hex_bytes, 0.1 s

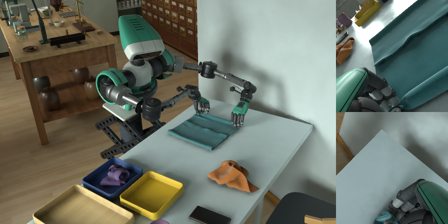R 130 1061 1945, -3 100 -4, 62 5 78, 3, tips 16 43 121, 20 61 125, 4 60 124, -12 58 122, -28 59 110. L 327 1061 1793, -5 100 -7, 62 9 78, 2, tips 17 -42 121, 21 -59 124, 4 -58 123, -13 -57 122, -28 -60 109. Base. Camera 1075, -3 47 88, 100 6 0

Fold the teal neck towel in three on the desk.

7F37F380C800800800FFF80080F7F47FE7EE7F580B7EB7F38007EB8017FF7ED800800800800800800800FFF8008008007F980E8008008008008008008007F780F800800800800
